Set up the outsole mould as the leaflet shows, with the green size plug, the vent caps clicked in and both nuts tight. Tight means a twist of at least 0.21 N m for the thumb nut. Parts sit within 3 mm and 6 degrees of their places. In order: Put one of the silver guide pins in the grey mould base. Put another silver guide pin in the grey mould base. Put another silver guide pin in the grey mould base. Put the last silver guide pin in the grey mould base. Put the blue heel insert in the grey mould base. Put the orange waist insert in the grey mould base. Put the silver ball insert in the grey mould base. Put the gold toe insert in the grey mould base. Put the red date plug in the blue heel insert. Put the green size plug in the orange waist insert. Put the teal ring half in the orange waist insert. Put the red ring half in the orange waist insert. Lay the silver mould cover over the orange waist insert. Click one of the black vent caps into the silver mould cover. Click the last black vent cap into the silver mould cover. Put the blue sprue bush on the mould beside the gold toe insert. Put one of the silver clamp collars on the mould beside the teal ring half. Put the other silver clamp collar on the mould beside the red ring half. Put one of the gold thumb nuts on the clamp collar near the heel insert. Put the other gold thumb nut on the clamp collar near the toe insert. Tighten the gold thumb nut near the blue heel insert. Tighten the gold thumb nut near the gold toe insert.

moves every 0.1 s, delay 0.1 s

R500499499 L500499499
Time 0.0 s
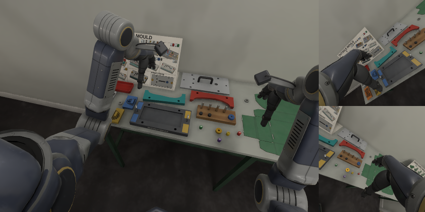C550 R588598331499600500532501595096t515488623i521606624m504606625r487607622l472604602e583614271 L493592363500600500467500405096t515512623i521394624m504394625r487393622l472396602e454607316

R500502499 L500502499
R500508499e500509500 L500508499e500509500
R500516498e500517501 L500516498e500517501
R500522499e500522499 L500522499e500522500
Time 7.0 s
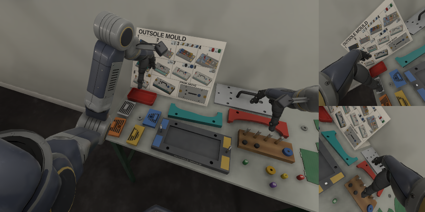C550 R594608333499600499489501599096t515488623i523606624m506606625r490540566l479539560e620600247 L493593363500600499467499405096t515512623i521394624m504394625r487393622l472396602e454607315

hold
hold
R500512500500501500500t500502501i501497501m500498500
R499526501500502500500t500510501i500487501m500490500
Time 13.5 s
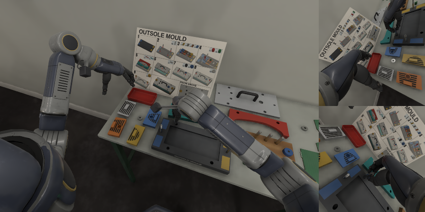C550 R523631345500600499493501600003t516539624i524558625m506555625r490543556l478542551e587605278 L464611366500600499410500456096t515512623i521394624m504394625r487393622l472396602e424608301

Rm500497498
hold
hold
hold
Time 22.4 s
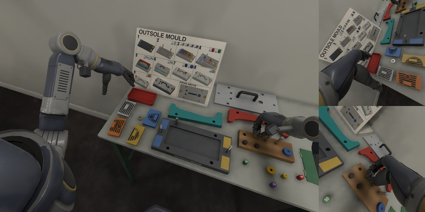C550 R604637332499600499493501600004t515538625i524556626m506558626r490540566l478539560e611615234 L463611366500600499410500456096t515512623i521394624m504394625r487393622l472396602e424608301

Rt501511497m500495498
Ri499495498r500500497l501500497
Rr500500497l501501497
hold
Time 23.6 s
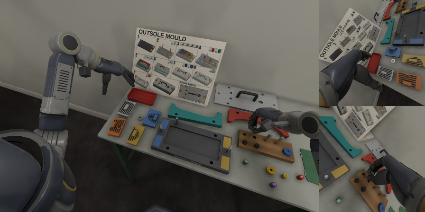C550 R593628330499600499493501600002t515540625i524557625m506558625r490542557l479541552e612613237 L463611365500600499410500456096t515512623i521394624m504394625r487393622l472396602e424608301

R450494491t501512496r499501499l500501499e492505512
R449495491m500494497e491504515
R449496492e490503518
R450498492r500501500e489502520
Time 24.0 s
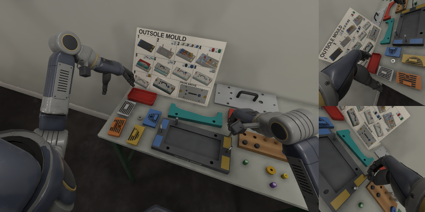C550 R571626326499600499493501600002t515540625i524557625m506558625r490542556l478542551e608615242 L463611366500600499410500456096t515512623i521394624m504394625r487393622l472396602e424608301

R450498493e488501523
R449499492e487500526
R450500492e484499527
R450501492e482499527
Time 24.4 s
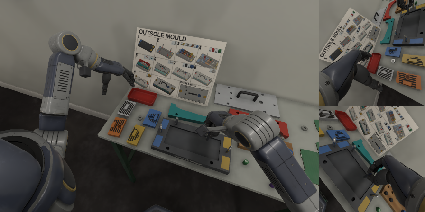C550 R549625323499600499493501600002t515540625i524557625m507558625r490543556l478542551e603615252 L464611366500600499410500456096t515512623i521394624m504394625r487393622l472396602e424608301

R450502491e479498528
R450503492e476497529
R453503492e474497527
R458505493e475497521
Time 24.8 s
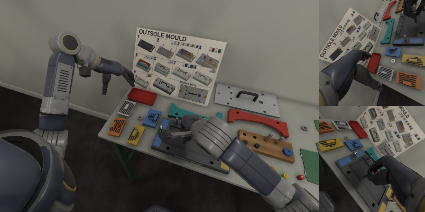C550 R527627319500600499493501600002t515540625i524557625m507558625r490543556l478542551e593614264 L464611366500600499410500456096t515512623i521394624m504394625r487393622l472396602e424608301

R467507494e480499514
R479508495e487501506
R490507497e494502501
R497503498
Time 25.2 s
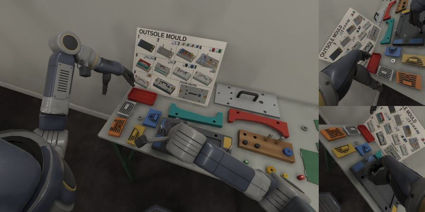C550 R515630317500600499493501600002t515540625i524557625m507558625r490543556l478542551e584614271 L464611365500600499410500456096t515512623i521394624m504394625r487393622l472396602e425608301

hold
hold
hold
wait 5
R501502499
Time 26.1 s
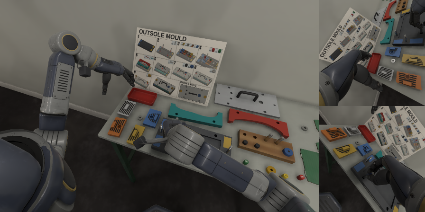C550 R514630317499600499493501600002t515540625i524557625m507558625r490543556l478542551e584614270 L464611365500600499410500456096t515512623i521394624m504394625r487393622l472396602e424608301

R502504499
R501504499
R501504499
R501505499501501500500
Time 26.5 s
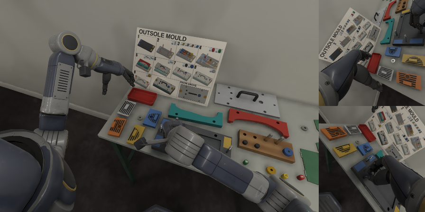C550 R514632317499600499493501600002t515540625i524557625m507558625r490543556l478542551e584615269 L464611365500600499410500456096t515512623i521394624m504394625r487393622l472396602e424608301

R501504499
R500502498500500500500
hold
hold
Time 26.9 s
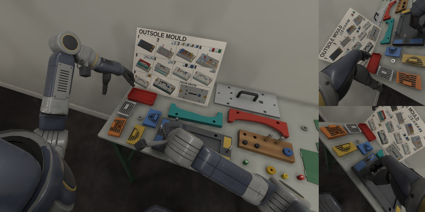C550 R514634317499600499494501600002t515540625i524557625m507558625r490543556l478542551e584616268 L464611366500600499410500456096t515512623i521394624m504394625r487393622l472396602e424608301

R501499499
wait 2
R500505498
R500510498t500509497i499495498m499495498
R501507498t500503499i500498499m500498499
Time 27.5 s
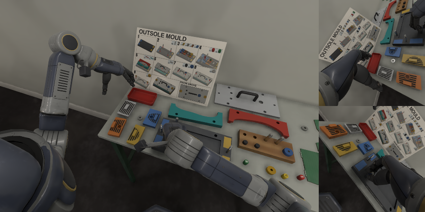C550 R514636317499600499493501600002t515540625i524557625m507558625r490543556l478542551e584616267 L464611365500600499410500456096t515512623i521394624m504394625r487393622l472396602e424608301

Rt500499500i500501500m500501500
R500500499t500498500i500503500m501503500
Rt500497500i500504500m500504500
Rt500496500i500504500m500505500
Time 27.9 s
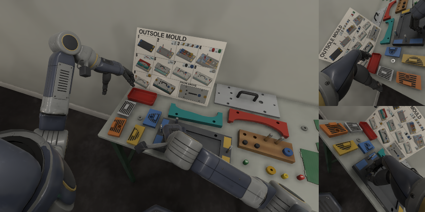C550 R514637317499600499494501600007t515537625i524559625m507560625r490543556l478542551e584617266 L464611366500600499410500456096t515512623i521394624m504394625r487393622l472396602e424608301

Rt500489499i500509500m500509500r500498503l500498504
Ri499506500m500505500l500499503
Rt500493500r500498507l501498506
Rr500500504l501499503
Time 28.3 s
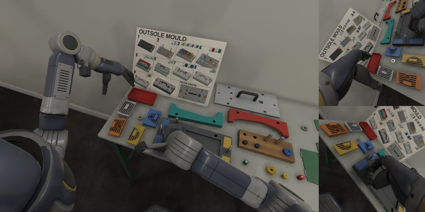C550 R514637317499600499494501600024t515528624i524567625m507567625r490541559l478540553e584617266 L464611366500600499410500456096t515512623i521394624m504394625r487393622l472396602e424608301

Rr500500503l500500502
Rr500500502l500500502
Rr500500502
Rr500500502
Rr500500502l501500502
R501498499
R501490499r500499501
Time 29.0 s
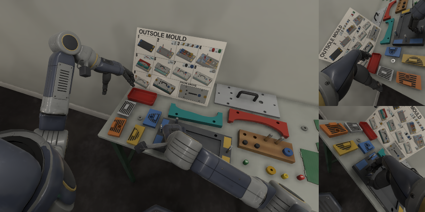C550 R514637316499600499493501600026t515526625i523567625m506567625r490541565l478539558e584617266 L464611366500600499410500456096t515512623i521394624m504394625r487393622l472396602e424608301

R502481499
R510478500500499500500e505491509
R520481501e514493501
R535485502500498500500e523497488
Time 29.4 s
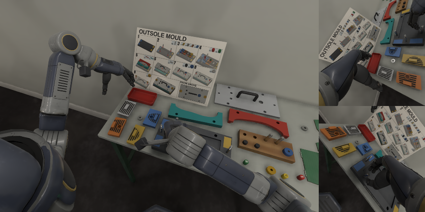C550 R516630317499600499493501600026t515526625i523567625m506567625r490540566l479539560e585615269 L464611366500600499410500456096t515512623i521394624m504394625r487393622l472396602e424608301

R548489503500496500500e530501477
R553491504500496500500e531502471
R554493504500496500500m500501500e527501469
R553495504500496500500e524501468
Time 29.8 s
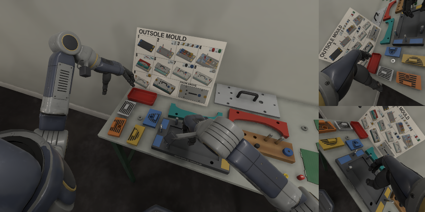C550 R534625319499600499488501599026t515526625i523567625m506567625r490540566l479539560e597615261 L464611365500600499410500456096t515512623i521394624m504394625r487393622l472396602e424608301

R553497504500496500500e521500469
R554498505500496500500
R555498505500496500500
R554499504500496500500
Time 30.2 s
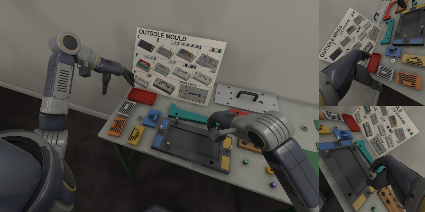C550 R558624322499600499482501598026t515526625i523567625m506568625r490540566l479539560e606615247 L464611366500600499410500456096t515512623i521394624m504394625r487393622l472396602e424608301

R554499504500496499500
R554500504500496499500e514492484
R554501504500496500500e513491486
R554502503501496500500e511491489
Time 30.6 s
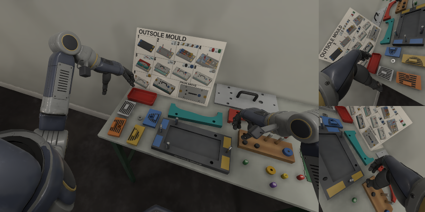C550 R582623325500600499476501597026t515526625i523567625m506568625r490540566l479539560e612613238 L463611366500600499410500456096t515512623i521394624m504394625r487393622l472396602e424608301

R553503503501496500500e511490493
R549505503500497500500
R542506503500497500500
R530508502
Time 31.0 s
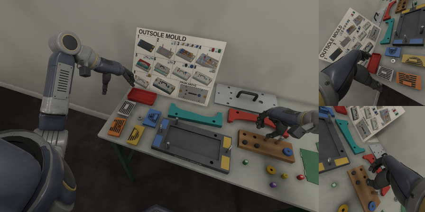C550 R605625327499600499470500595026t515526625i523567625m506568625r490540566l479539560e616609235 L463611366500600499410500456096t515512623i521394624m504394625r487393622l472396602e424608301

R518508501500499499500
R508505500
R502501499
hold
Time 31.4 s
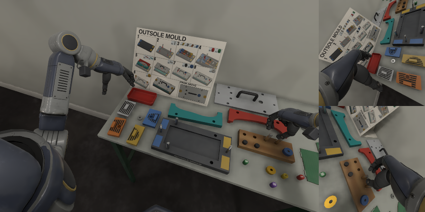C550 R614628328499600499468501595026t515526625i523567625m506568625r490540566l479539560e617607235 L463611365500600499410500456096t515512623i521394624m504394625r487393622l472396602e424608301

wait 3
R499499499
R498499499
hold
hold
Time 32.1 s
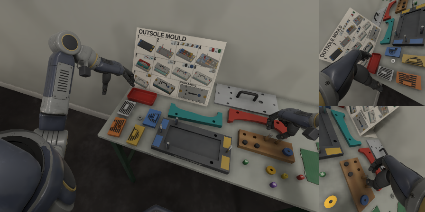C550 R614628328500600499468501595026t515526625i523567625m506568625r490540566l479539560e617608234 L463611366500600499410500456096t515512623i521394624m504394625r487393622l472396602e424608301

hold
R500506500
R500512500
R499514499
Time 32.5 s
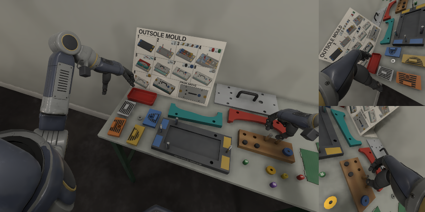C550 R614630328500600499468501595026t515526625i523567625m506568625r490540566l479539560e617608234 L463611366500600499410500456096t515512623i521394624m504394625r487393622l472396602e424608301

R500513498
R500512499
R500510499
R499506499
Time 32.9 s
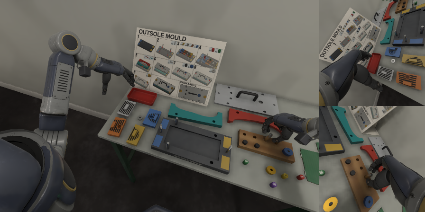C550 R614636328499600499468501595026t515526625i523567625m506568625r490540566l479539560e615611233 L463611366500600499410500456096t515512623i521394624m504394625r487393622l472396602e424608301

hold
hold
R500499499t500506500i500497500m500496500
Ri500496500m500495500
Rt500506500i500496500m500495500
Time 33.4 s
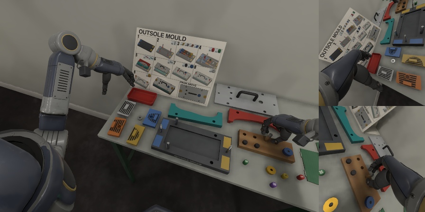C550 R614637328500600499468501595024t515527625i523567625m506567625r490540566l479539560e614611233 L463611366500600499410500456096t515512623i521394624m504394625r487393622l472396602e424608301

Rt500506500i500496500m500495500
Rt500505500i500496500m500495500
Rt500506500i500496500m500495500
Rt500506500i500495500m500495500
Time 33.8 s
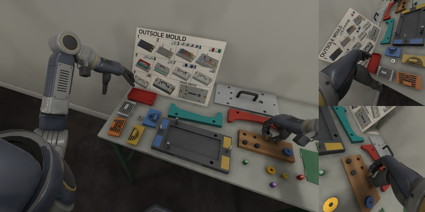C550 R614637328500600499468501595010t515535625i523561625m506560625r490540566l479539560e614611233 L463611366500600499410500456096t515512623i521394624m504394625r487393622l472396602e424608301

Rt500502499i500495500m500497500
Rt500500499i500497500m500500499
Rt500508497i500499499m500498498
Rt501513496i499498498m500496498r500501498l500500498
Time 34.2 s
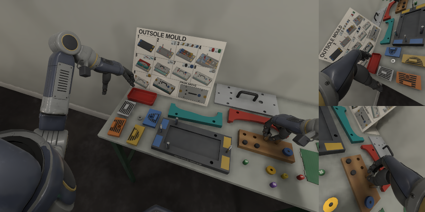C550 R614637328500600499468501595006t515536625i524557626m507557626r490540566l479539560e614611233 L463611366500600499410500456096t515512623i521394624m504394625r487393622l472396602e424608301

Rt501512497i499498499r500500497
Ri499496499r500500497l501500497
Rt500508498m499495498r500500497
Ri499495498m499494498r500500497l501500498
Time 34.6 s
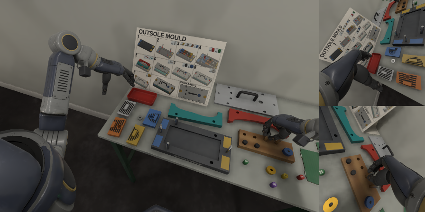C550 R614637328500600499468501595004t516540624i524559626m507558625r490540563l479539557e614611233 L463611366500600499410500456096t515512623i521394624m504394625r487393622l472396602e424608301

R500499499t501509497r500500497l500500498
R500493499
R499486499t501510497m500496498r500501497l500500498e507492502
R497481499500499500500
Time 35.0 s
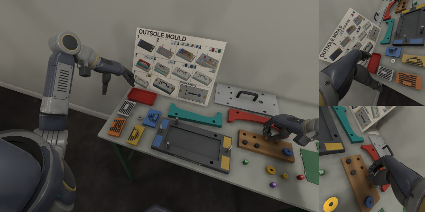C550 R614636328500600499468501595003t516539625i524558625m506557625r490540560l479540555e614611233 L463611366500600499410500456096t515512623i521394624m504394625r487393622l472396602e424608301

R493478497500498500500r500501497l500501498
R481473492500494500500
R468470486500490500500
R459475482500487500500i499495498m500495498r499501499l500501499
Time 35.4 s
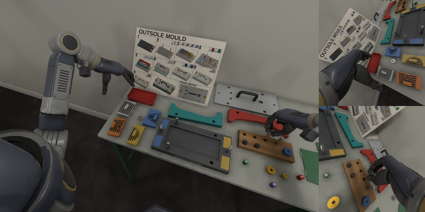C550 R610627327500600499464501593003t516540625i524559625m506557625r490541557l479540553e617608234 L463611365500600499410500456096t515512623i521394624m504394625r487393622l472396602e424608301

R454481481500485501500t500511496i499494498
R452487481500485501500t500512496m500494497r500501499l500501499e500500502
R451491480500485500500r500501499
R451495479500484500500i499493498
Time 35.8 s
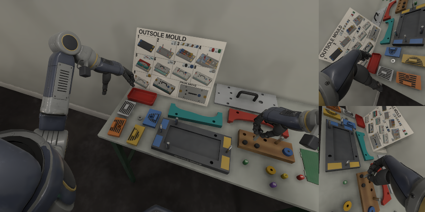C550 R591618319500600500445500584003t515540625i524559625m506557625r490542556l478541552e618607235 L463611366500600499410500456096t515512623i521394624m504394625r487393622l472396602e424608301

R450500479499484501500
R451506480499485501500
R453513481500485500500
R459521483500487500500e487513497
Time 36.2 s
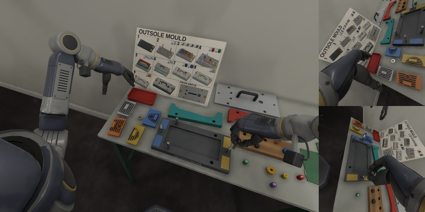C550 R569618309500600499427501568002t515540625i524558625m506557625r490543556l478542551e614610236 L463611366500600499410500456096t515512623i521394624m504394625r487393622l472396602e424608301

R468525486500490501500e486514492
R481523491500494501500
R491519495
R498511498500499500500
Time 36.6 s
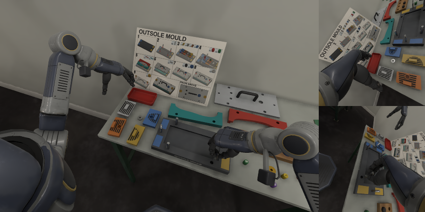C550 R555628303500600499417501556002t515540625i524558625m506557625r490543556l478542551e609616234 L464611366500600499410500456096t515512623i521394624m504394625r487393622l472396602e424608301

hold
hold
hold
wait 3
R501500498
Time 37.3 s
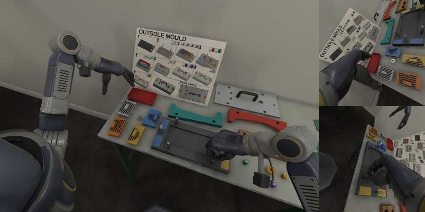C550 R555631303500600499417501555002t515540625i524558625m506557625r490543556l478542551e607618232 L464611366500600499410500456096t515512623i521394624m504394625r487393622l472396602e424608301

Rt502511496m500495498r500501500
hold
R500499499
hold
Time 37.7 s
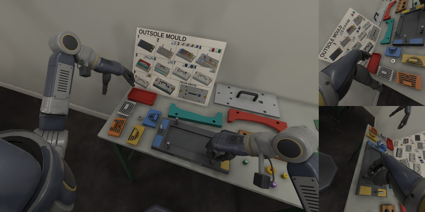C550 R555631303500600499417501555002t516540624i524558625m507557625r490543556l478542551e607618232 L464611366500600499410500456096t515512623i521394624m504394625r487393622l472396602e424608301

hold
R501501499
R501503500
R500505500
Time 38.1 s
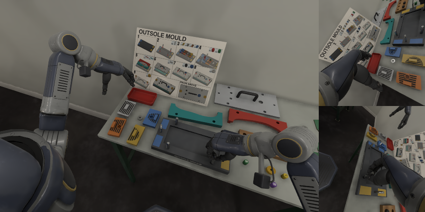C550 R555631303500600499417501555002t516540624i524558625m507557625r490543556l478542551e607618232 L464611366500600499410500456096t515512623i521394624m504394625r487393622l472396602e424608301

R500505499
R500504499
R500504499
Ri498492497
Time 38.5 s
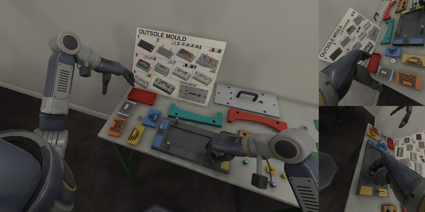C550 R555633303500600499417501555002t516540624i524558625m507557625r490543556l478542551e606619231 L464611366500600499410500456096t515512623i521394624m504394625r487393622l472396602e424608301

hold
hold
R500505498
R500510497t501509497i498495498m500497499
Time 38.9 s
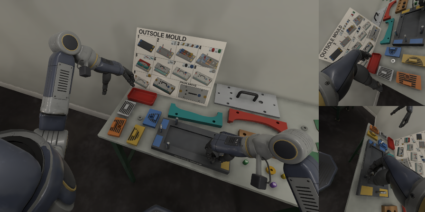C550 R555634303500600499417501555002t516540624i524558625m507557625r490543556l478542551e605619230 L464611366500600499410500456096t515512623i521394624m504394625r487393622l472396602e424608301

R500507498t500503499i499498499m500499499
Rt500499500i500501500m500501500
Rt500498500i500502500m500502500
Rt500497500i500503500m500504500
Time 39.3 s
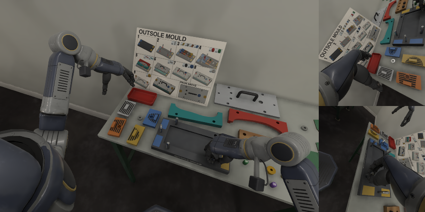C550 R555637303500600499417501555005t516538625i524559625m507557625r490543556l478542551e604621229 L464611366500600499410500456096t515512623i521394624m504394625r487393622l472396602e424608301

Rt500496500i500504500m500505500
Rt500489499i500509500m500510500r500498504l501498502
Ri500506500m500506500r500499503l500499503
Rt499494500i500503500r500498507l501498506
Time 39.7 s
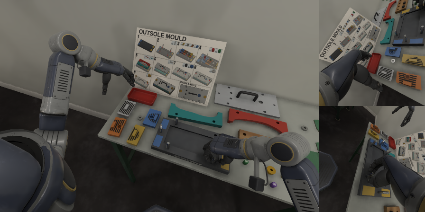C550 R555637303500600499417501555020t516531624i524566625m507565625r490542558l478541552e604621229 L464611366500600499410500456096t515512623i521394624m504394625r487393622l472396602e424608301

Rr500500504
Rr500500504l500500503
Rr500500502l500500502
Rr500500502l500500502
hold
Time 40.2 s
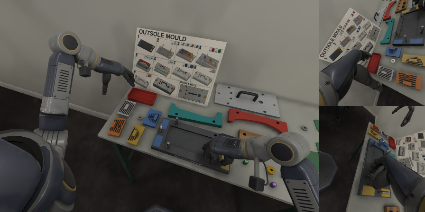C550 R555637303500600499417501555025t515527625i524567625m507567625r490541564l478539558e604620229 L464611366500600499410500456096t515512623i521394624m504394625r487393622l472396602e424608301

Rr500499501
R500498499r500499501
R500490499
R502482499
R507479501
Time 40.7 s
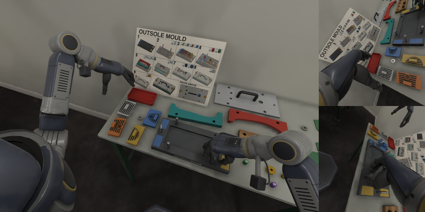C550 R555634303500600499417501555025t515527625i524567625m507567625r490540565l478539559e605620230 L464611366500600499410500456096t515512623i521394624m504394625r487393622l472396602e424608301

R515480503
R530484507
R543487511
R549491512e518483500
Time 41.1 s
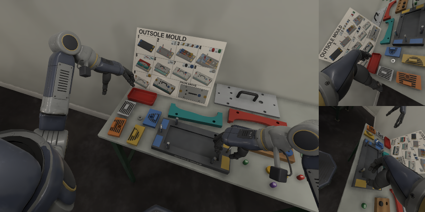C550 R565626306500600499417501555025t515527625i524567625m507567625r490540565l478539559e610615233 L464611366500600499410500456096t515512623i521394624m504394625r487393622l472396602e424608301

R550494513t500499499m500501500
R550496513t500499499
R549497514t500499500
R549498515
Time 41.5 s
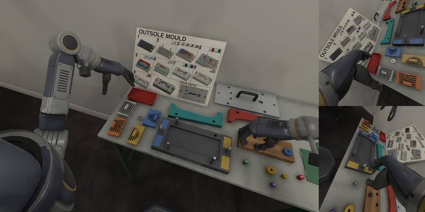C550 R586624313500600499417501555026t515526624i524567625m507568625r490540565l478539559e617608234 L463611366500600499410500456096t515512623i521394624m504394625r487393622l472396602e424608301

R549500514i500501500
R549501514e512482510
R548503514e511480512
R544505513e508482513
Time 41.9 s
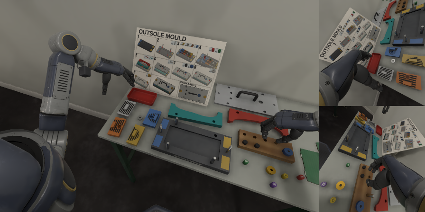C550 R608624320500600499417500555027t515526624i524568625m507568625r490540565l478539559e622601238 L463611366500600499410500456096t515512623i521394624m504394625r487393622l472396602e424608301

R538507511e506486513
R527508508e503491511
R516508504e501495507
R507505501
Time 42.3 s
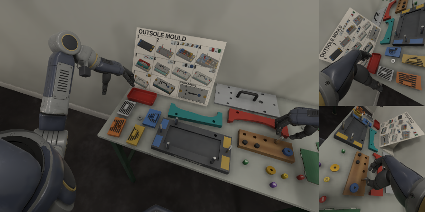C550 R622627325500600499417500555027t515526624i524568625m507568625r490540565l478539559e624595243 L463611365500600499410500456096t515512623i521394624m504394625r487393622l472396602e424608301

hold
hold
hold
hold
hold
